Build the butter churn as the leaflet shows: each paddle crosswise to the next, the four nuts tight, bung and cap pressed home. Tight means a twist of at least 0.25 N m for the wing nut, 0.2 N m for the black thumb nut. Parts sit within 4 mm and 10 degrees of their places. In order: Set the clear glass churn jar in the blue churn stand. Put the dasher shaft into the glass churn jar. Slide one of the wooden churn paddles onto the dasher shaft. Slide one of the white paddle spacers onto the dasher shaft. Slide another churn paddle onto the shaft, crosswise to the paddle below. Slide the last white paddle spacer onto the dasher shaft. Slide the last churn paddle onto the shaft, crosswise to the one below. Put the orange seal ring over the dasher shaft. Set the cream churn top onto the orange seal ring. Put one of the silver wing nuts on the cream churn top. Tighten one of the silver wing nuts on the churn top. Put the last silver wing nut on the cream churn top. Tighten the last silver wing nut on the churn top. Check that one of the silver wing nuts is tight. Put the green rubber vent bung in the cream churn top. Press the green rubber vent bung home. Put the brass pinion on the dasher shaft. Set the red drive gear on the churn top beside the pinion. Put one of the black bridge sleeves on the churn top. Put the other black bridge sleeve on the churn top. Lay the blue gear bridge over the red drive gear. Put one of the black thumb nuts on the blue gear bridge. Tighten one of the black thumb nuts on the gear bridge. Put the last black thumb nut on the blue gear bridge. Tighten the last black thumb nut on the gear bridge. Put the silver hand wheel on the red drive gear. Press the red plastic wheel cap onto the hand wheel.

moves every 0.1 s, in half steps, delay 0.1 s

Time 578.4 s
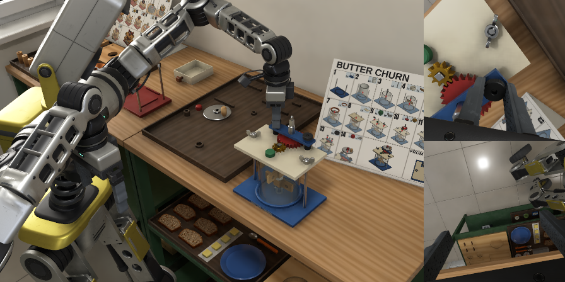C535 R437660437500600500429500570110e404633380 L531691538500600500532500595025e483625591

L496502501500596500500
L495502502501594503500
L495502502501594503500
L496502501501596503500
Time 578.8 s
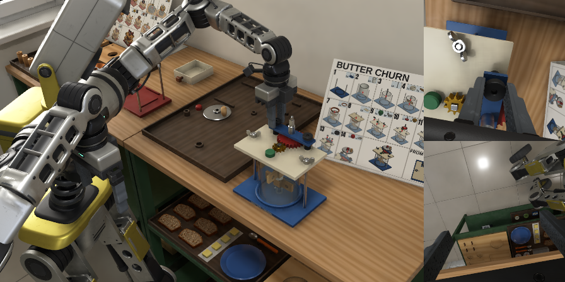C535 R437660437500600500429500570110e404633380 L531691538500600500586500551025e484627592

L496504501499596502500
L495502502499596502500
L495502502502596501500
L495502502502594501500
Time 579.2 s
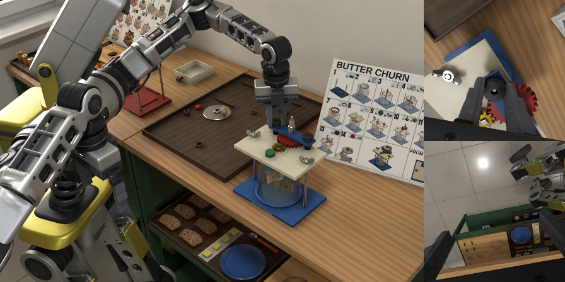C535 R437660437500600500429500570110e404633380 L531691538500600500598500481025e484628593

L496502501501594503500
L496504501501596503500
L496502501499596502500
L496502501501596503500
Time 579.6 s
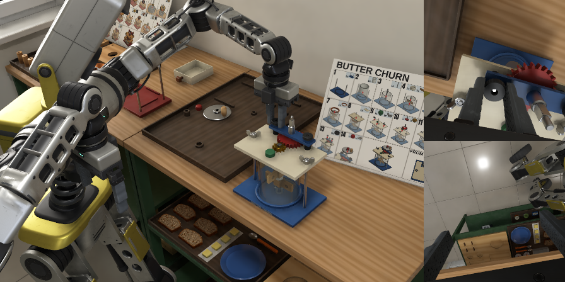C535 R437660437500600500429500570110e404633380 L531691538500600500561500421025e484630593

L496502501502596501500
L496502501499594502500
L496502501499594502500
L496502501501584503500
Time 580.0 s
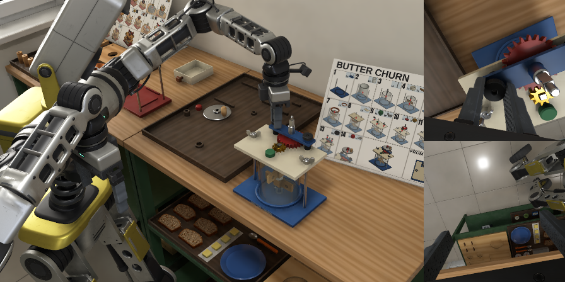C535 R437660437500600500429500570110e404633380 L531691538500600500494500400025e485631593

L496502501502548501500
L496502501500516500500
hold
hold
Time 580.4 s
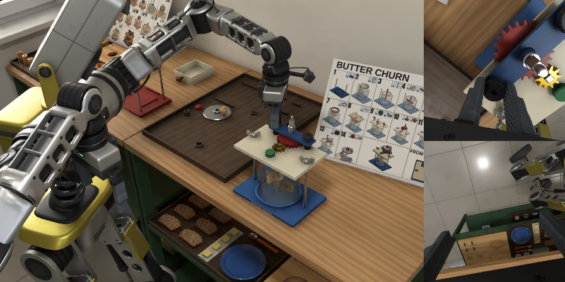C535 R437660437500600500429500570110e404633380 L531691538501600500473500404025e485631594

L500500500500500500514
L500500500500500500509
hold
hold
L500500500500496500500
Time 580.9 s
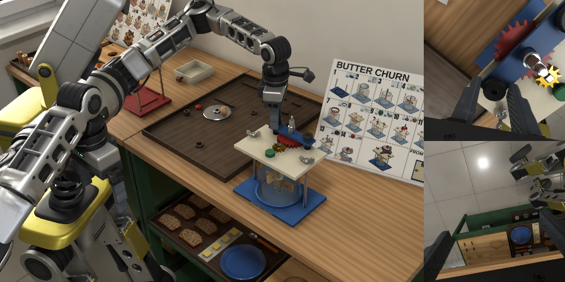C535 R437660437500600500429500570110e404633380 L531691538501600500473500404034e485631593

L497500501499488502500e497488497
L497500501499470502500e495474492
L497500501500438500500e491466488
L498498499503412499500
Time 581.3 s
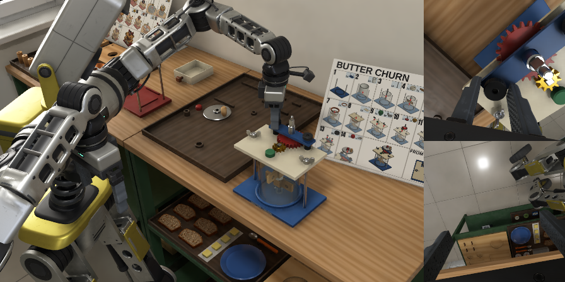C535 R437660437500600500429500570110e404633380 L531691538500600500491500400034e483626592

L500498500502402501500
L502500501500402500500
L500502500500402500500
L500500500500400500500
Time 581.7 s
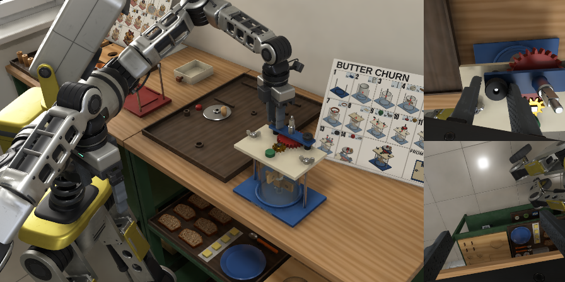C535 R437660437500600500429500570110e404633380 L531691538500600500561501421034e483623590

L500500500501400498500
L500500500501402498500e501496498
L500500500500402500500
L499502502500402500500
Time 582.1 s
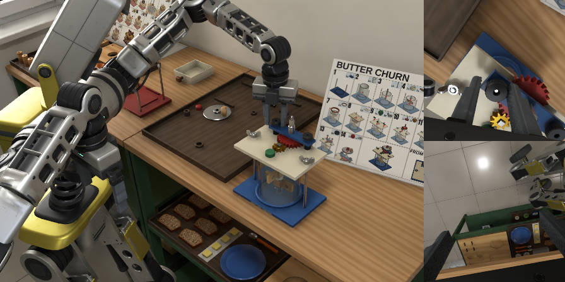C535 R437660437500600500429500570110e404633380 L530691538500600500599500485034e482621589

L500500500500402500500
L498500499500402500500
L500500500500400500500
L501500498500400500500
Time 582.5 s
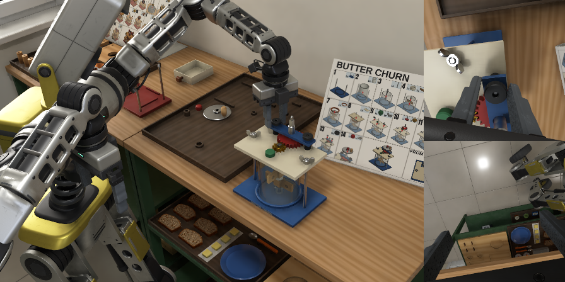C535 R437660437500600500429500570110e404633380 L530691539500600500582500557034e481617587

L503500499500402500500e499494496
L500500500500402500500
L499500502500402500500e499498497
L500500500500402500500e501508504
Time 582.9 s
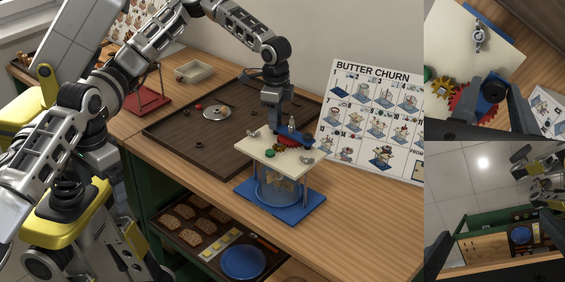C535 R437660437500600500429500570110e404633380 L531691538500600500520500598034e481616586

L500500500500400500500e501506503
L500500500500400500500e500500500
L498498499500402500500e500500500
L498500499500402500500
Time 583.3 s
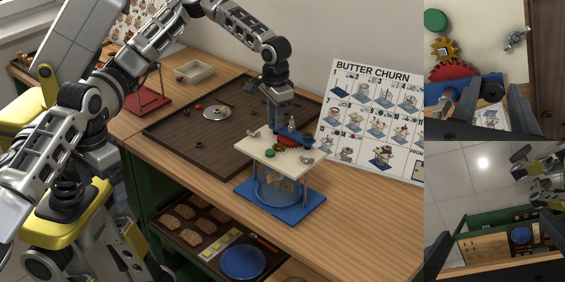C535 R437660437500600500429500570110e404633380 L530691538500600500447500585034e481616586

L500500500501402498500e502502501
L503500499501402498500
L502500501500400500500e504504501
L502498501500414500500
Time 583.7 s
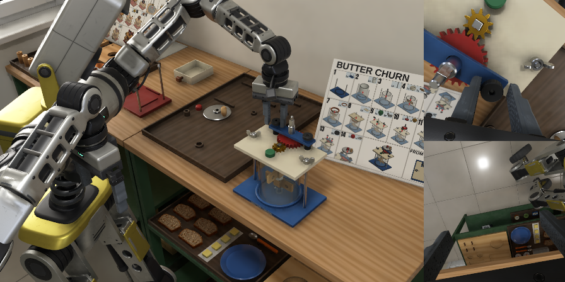C535 R437660437500600500429500570110e404633380 L531691538500600500403500525034e481616586

L500500500500452500500
hold
hold
L500500500500500500500
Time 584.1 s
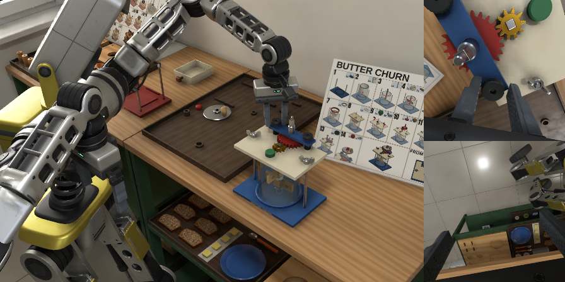C535 R437660437500600500429500570110e404633380 L531691538500600500400500494034e481616586

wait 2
L500500500500500500495
hold
L500500500500500500495
hold
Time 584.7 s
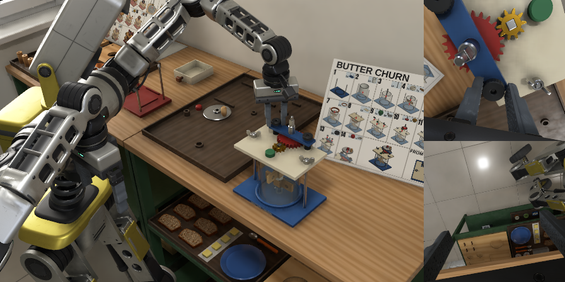C535 R437660437500600500429500570110e404633380 L531691538500600500400500494026e481616586

L496500501500502500495
hold
L496500501499500502495
hold
